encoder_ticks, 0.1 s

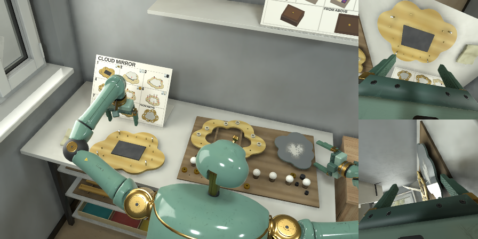R joints 119 79 -108 82 -17 50 -16, 669 -409 80, 67 71 -21, -14 -16 -98, 110. L joints 154 70 -102 90 156 -140 76, 536 452 193, 15 0 -99, 0 100 0, 110. Torso joints 102. Base. Camera -508 -38 1163, 74 17 -65, 24 -97 2
3403,2943,824,2980,1858,2621,1863,110,3805,2842,888,3077,3825,450,2910,110,102,0,0,2048

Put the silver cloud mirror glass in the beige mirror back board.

3392,2933,826,2979,1872,2608,1855,110,3805,2842,888,3077,3825,450,2910,110,102,0,0,2048
